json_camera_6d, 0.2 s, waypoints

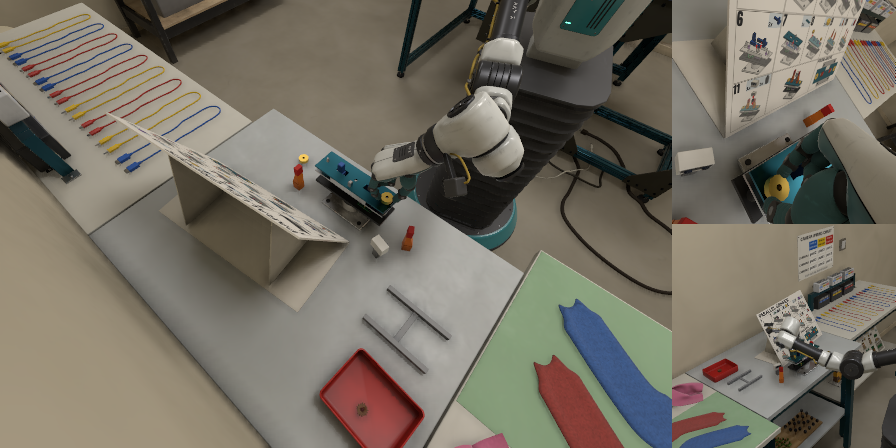R 106 -58 632, 3 48 88, -98 -14 12, 11, tips 16 29 124, 15 65 125, 7 44 63, -10 42 56, -22 42 51. Base. Camera 630, 2 -50 -87
{"arm": {"position": [0.106, -0.058, 0.632], "rotation": [-0.181, 0.867, -0.464, -0.983, -0.143, 0.116], "gripper": 0.011, "thumb": [0.016, 0.029, 0.124], "index": [0.015, 0.065, 0.125], "middle": [0.007, 0.044, 0.063], "ring": [-0.010, 0.042, 0.056], "little": [-0.022, 0.042, 0.051]}, "base": [0.000, 0.000, 0.000]}

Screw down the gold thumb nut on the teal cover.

{"arm": {"position": [0.107, -0.058, 0.631], "rotation": [0.132, 0.870, -0.475, -0.990, 0.135, -0.028], "gripper": 0.016, "thumb": [0.016, 0.024, 0.124], "index": [0.015, 0.069, 0.125], "middle": [0.007, 0.044, 0.064], "ring": [-0.010, 0.041, 0.056], "little": [-0.021, 0.041, 0.052]}, "base": [0.000, 0.000, 0.000]}
